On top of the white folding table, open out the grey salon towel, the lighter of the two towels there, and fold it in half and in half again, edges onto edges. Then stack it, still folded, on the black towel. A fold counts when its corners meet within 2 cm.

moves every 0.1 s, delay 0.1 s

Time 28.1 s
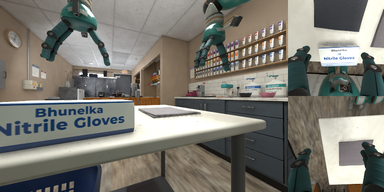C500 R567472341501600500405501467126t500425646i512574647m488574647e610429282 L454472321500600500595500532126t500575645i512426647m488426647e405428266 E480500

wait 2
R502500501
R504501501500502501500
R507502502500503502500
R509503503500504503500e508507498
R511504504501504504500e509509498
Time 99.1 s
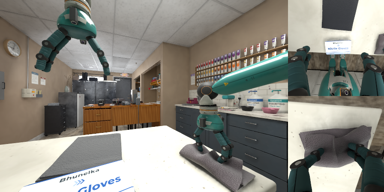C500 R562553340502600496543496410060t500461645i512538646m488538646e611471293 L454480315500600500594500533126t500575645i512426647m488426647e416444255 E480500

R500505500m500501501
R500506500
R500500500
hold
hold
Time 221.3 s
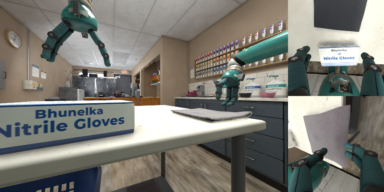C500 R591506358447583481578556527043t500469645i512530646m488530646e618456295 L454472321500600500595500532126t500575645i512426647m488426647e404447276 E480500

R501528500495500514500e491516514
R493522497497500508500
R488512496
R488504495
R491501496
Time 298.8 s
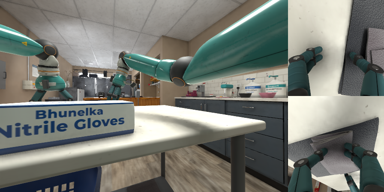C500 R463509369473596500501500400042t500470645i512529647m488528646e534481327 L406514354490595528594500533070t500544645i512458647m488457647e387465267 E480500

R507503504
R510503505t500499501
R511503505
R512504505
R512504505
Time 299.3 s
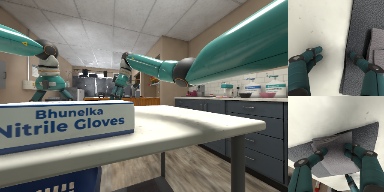C500 R466509370472596500502500400042t500470646i512529647m488529646e536482328 L406514354490595528594500533071t500545645i512458647m488457647e387465267 E480500

R510504504
R507504503500500500500 Lt500499500
R506503503
R504503503i500499499
hold
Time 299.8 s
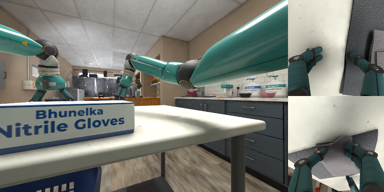C500 R471510371472596500501500400043t500470646i512530647m488529646e540483328 L407514354490595528594500533071t500545645i512458647m488457647e387465267 E480500

Ri500498499
R501502501 Lt500499501
hold
Rt500500499i500498500m500501500
R502503502i500497500
R505503503 Lt500499500
R508504504
R511504504
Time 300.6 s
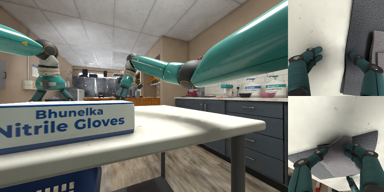C500 R472510372472596500501500400042t500470645i512530646m488529646e541484328 L407514354491595528594500533070t500544646i512458647m488457647e387465267 E480500

R512505505m500500501 Lm500501501
R513505506t500500501
R513505506 Lm500501500
R513505505m500498500
R512505505i500499501 Lt500498500
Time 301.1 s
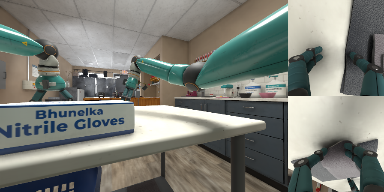C500 R478512374472596500501500400043t500470646i512528646m488531647e546485329 L407514354490595528594500533070t500544646i512458647m488457647e387465267 E480500

R510504504i500501501m500497500
R507503503i500501500
R505503503
R503502502500500500500
Rm500498499
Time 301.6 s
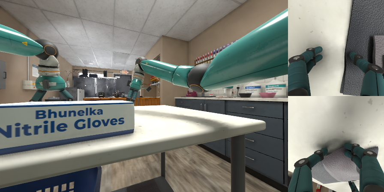C500 R483513376472596500501500400042t500470646i512528647m488529647e549486329 L407514354490595528594500533070t500544646i512458647m488457647e387465267 E480500

Rm500499499
hold
hold
R501498501501496501500t500498500i500502500m500503500
R503494502501491502500 Lm500502500
R505492503502487503500i500502500m500503500 Lt500499500
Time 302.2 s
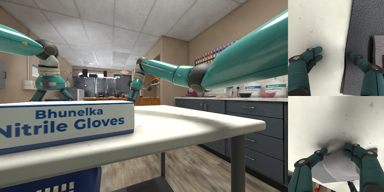C500 R483513376471596499506501400043t500469646i512529647m488529646e550486329 L407514354490595528594500533070t500544646i512458647m488457647e387465267 E480500

R505490502503484504500
R505490502503483504500
R505491502503483504500
R504494502504484505500
R503496501505484507500
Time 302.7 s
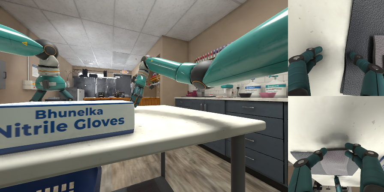C500 R486508377466594495535508407046t500468646i512531647m488531646e552483329 L407514354490595528594500533070t500544645i512458647m488457647e387465267 E480500

R503498500506485508500
R503499499506485508500
R502500499506485508500 Lm500501500
R502499500506486508500
R502500500506486508500
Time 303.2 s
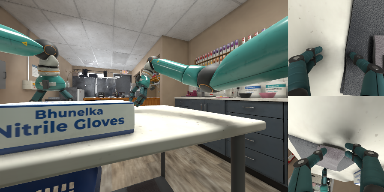C500 R487507376454589494558524422046t500468646i512531647m488531646e558486329 L407514354490595528594500533070t500544645i512458647m488457646e387465267 E480500

R502500500505485508500
R502500500505485507500
R502499500506485508500
R502500499506485508500
R503501499506486508500
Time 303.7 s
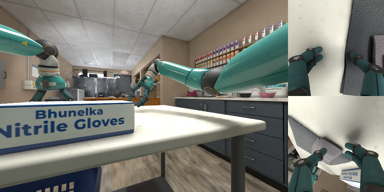C500 R488506376444582489572541444046t500468646i512531647m488531646e562489328 L407514354490595528594500533070t500544645i512458647m488457646e387465267 E480500

R502500500506486508500
R501500500506485508500
R501500499505485508500 Lm500500501
R501501499506485507500
R500502499507486508500
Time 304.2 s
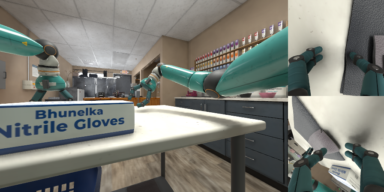C500 R489505375437575481577557471046t500468646i512531647m488531646e563491328 L407514354490595528594500533070t500544645i512458647m488457647e387465267 E480500

R498503499508487508500
R497506500509488509500
R496507499509488509500
R496508499509489509500
R495508499509489510500 Lt500498501
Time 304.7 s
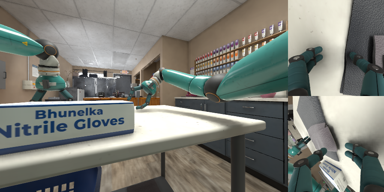C500 R488508374431568477570571500046t500468646i512531647m488531646e563494327 L407514354490595528594500533070t500544645i512458647m488457647e387465267 E480500

R496507499508491508500 Lm500499500
R497506499507493506500
R497504500505495505500 Lm500499499
R498505500503496503500 L498504500t500499500
Ri500502501
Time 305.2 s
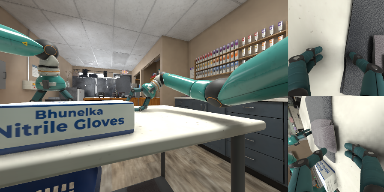C500 R486510374426563475560578519044t500468646i512529646m488530646e563498326 L407514354490595528594500533070t500544646i512458647m488457647e387465267 E480500

Ri500503501m500502501
R498505501499500501500m500503501
Ri500504500
Rm500504501 L499505501
R499505500500500499500i500505500
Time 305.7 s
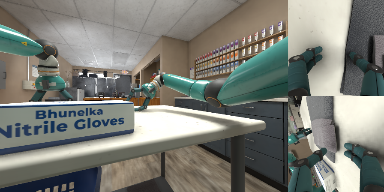C500 R486510374426562475559578521044t500468646i512529647m488529646e563498326 L406514354491595529594499533070t500544646i512458647m488456646e387465267 E480500

R498504500500500496500m500504501e495500500 Lt500499500m500501501
R497503500501500493500m500504501
R495504499503500489500i500506500m500505500
R492506499504500486500 L499504500t500499499
R491507499504500487500
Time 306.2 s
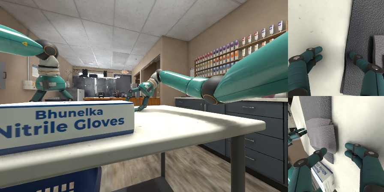C500 R485510373435572477568569524046t500468646i512531646m488530647e560496327 L407514354490595528594500533070t500544646i512458647m488456647e387465267 E480500

R491509498503501490500i500504501 Lm500501500
R493509498502501492500 Lt500498500
R494510499501500494500i500505502
R495509499 L499505501
Rm500506502 Lt500498501
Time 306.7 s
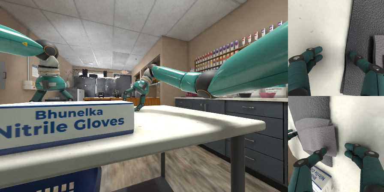C500 R482512373447583482578556528045t500468646i512530646m488530646e556491328 L406514354490595528594500533070t500544645i512458647m488457647e387465267 E480500

Lm500501500
Ri500507502
hold
R496508499498501500500m500506502
R494507498497501500500
R490507497m500506502
R488507495i500507502 Lm500502500
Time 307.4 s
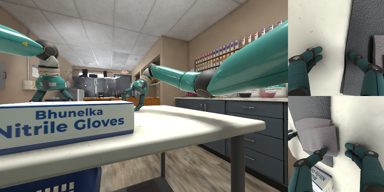C500 R481511372447583482578556527046t500468646i512531646m488531647e555491329 L407514354490595528594500533070t500544645i512458647m488456647e387465267 E480500

R488507495m500506501
R490508496
R493508497i500506502
hold
hold
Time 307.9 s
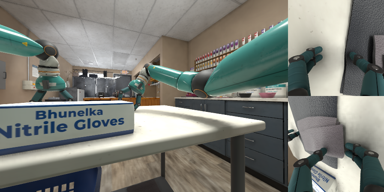C500 R477511371447583481578556527047t500468646i512531647m488532647e552491328 L407514354490595528594500533070t500544645i512458647m488457646e387465267 E480500

Rm500504501
Rt500505500i500498501m500498501
R497509499i500495500m500495500
R496509499t500506500i500494500m500495500
Rt500506500i500494500m500495500
R497506500t500506500i500495500m500496500
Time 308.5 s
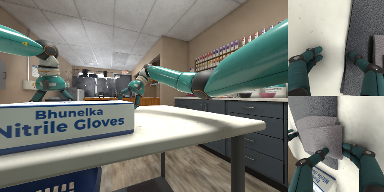C500 R476512370447582481578557527034t500473646i512524647m488525646e552491328 L407514354490595528594500533070t500544645i512458647m488457646e387465267 E480500

Rt500506499i500495500m500496500
R498504500t500506499i500495500m500496500 L498504500
R498504500500500500500t500506500m500497501 Lm500502501
R498504499i500495500m500497501
R498504499t500501500i500495500m500496501
